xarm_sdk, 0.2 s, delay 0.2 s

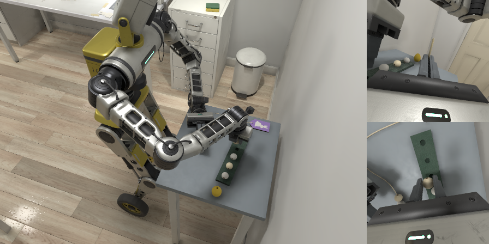R 496 -25 76, 7 26 -96, 99 -13 4, 26. L 366 -85 110, 43 -90 10, -90 -43 4, 3. Base. Camera 534 -743 1021, -23 59 -77, 93 36 0
right.set_servo_cartesian([495.9, -25.1, 75.9, 177.7, -15.3, 82.9])
right.set_gripper_position(199)
left.set_servo_cartesian([366.1, -84.5, 110.1, 20.8, -83.9, 94.8])
left.set_gripper_position(22)
base.move(0.0, 0.0, 0.0)

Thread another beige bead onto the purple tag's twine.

right.set_servo_cartesian([450.0, -49.3, 140.4, 174.9, -44.0, 81.4])
right.set_gripper_position(2)
left.set_servo_cartesian([366.1, -84.6, 110.1, 20.6, -83.9, 95.1])
left.set_gripper_position(0)
